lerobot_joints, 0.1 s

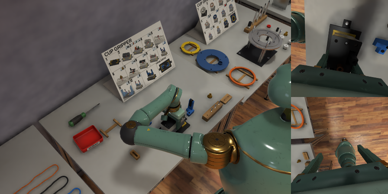R joints 143 84 -113 131 -119 129 -128, 330 -360 233, 0 0 -100, -77 -64 0, 110. L joints 86 62 -90 119 -126 100 146, 401 264 49, -9 -6 -99, 86 50 -11, 54. Torso joints 305. Base. Camera -325 598 1184, 63 -17 -76, -26 -97 0
{"right_j1.pos": 143.1, "right_j2.pos": 83.9, "right_j3.pos": -113.1, "right_j4.pos": 131.1, "right_j5.pos": -118.8, "right_j6.pos": 129.3, "right_j7.pos": -128.4, "right_grip.pos": 100, "left_j1.pos": 85.7, "left_j2.pos": 61.7, "left_j3.pos": -89.9, "left_j4.pos": 118.8, "left_j5.pos": -125.5, "left_j6.pos": 100.1, "left_j7.pos": 146.4, "left_grip.pos": 49, "t1.pos": 305.0, "forward.pos": 0.0, "left.pos": 0.0, "turn_left.pos": 0.0}

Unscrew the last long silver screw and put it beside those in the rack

{"right_j1.pos": 143.0, "right_j2.pos": 83.9, "right_j3.pos": -113.1, "right_j4.pos": 131.0, "right_j5.pos": -118.8, "right_j6.pos": 129.2, "right_j7.pos": -128.3, "right_grip.pos": 100, "left_j1.pos": 85.8, "left_j2.pos": 62.0, "left_j3.pos": -90.3, "left_j4.pos": 120.9, "left_j5.pos": -128.6, "left_j6.pos": 99.9, "left_j7.pos": 148.6, "left_grip.pos": 40, "t1.pos": 305.2, "forward.pos": 0.0, "left.pos": 0.1, "turn_left.pos": 0.0}
